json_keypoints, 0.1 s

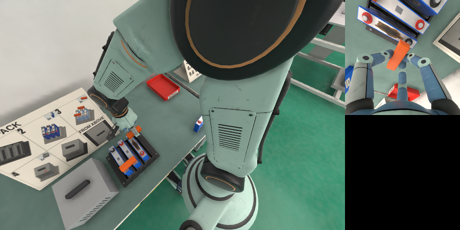R 329 133 146, -1 0 -100, 100 -2 -1, 11, tips 0 -29 146, 5 2 145, -5 2 146. Base. Camera 26 162 650, 39 -37 -84, -69 -72 0
{"arm": {"points": [330.3, 131.9, 266.4, 313.8, 132.8, 146.5, 344.7, 132.3, 146.2], "thumb": [0.0, -29.4, 145.6], "index": [5.2, 2.4, 145.3], "middle": [-4.6, 2.5, 145.7]}, "base": [0.0, 0.0, 0.000]}

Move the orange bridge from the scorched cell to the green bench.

{"arm": {"points": [319.0, 91.3, 246.4, 293.9, 90.8, 126.9, 338.9, 90.0, 125.9], "thumb": [0.0, -3.2, 133.9], "index": [-24.5, -14.6, 117.6], "middle": [26.0, -14.6, 117.2]}, "base": [-0.2, 0.0, 0.000]}
